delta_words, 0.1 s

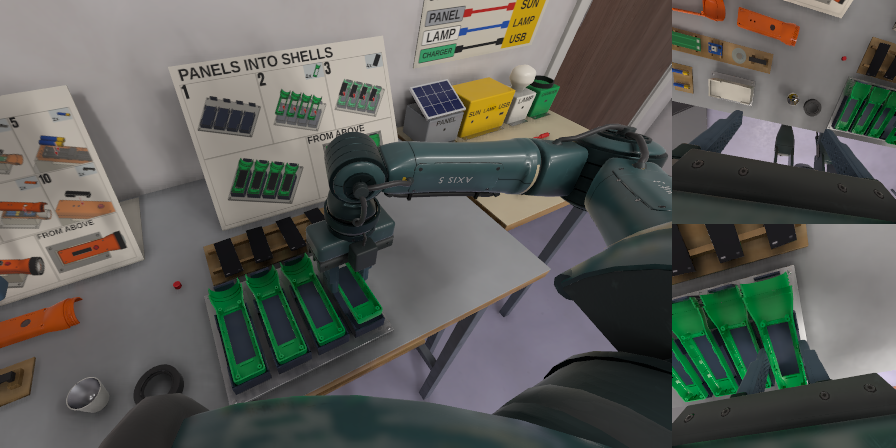R 19 422 294, -1 100 0, 90 1 44, 41. L -344 231 126, 0 100 0, 90 0 44, 110. Base. Head -26 46. Camera 476, 0 72 70, 100 0 0

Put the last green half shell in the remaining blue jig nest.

R down 4 away 1 close 9 B500500500 E500500
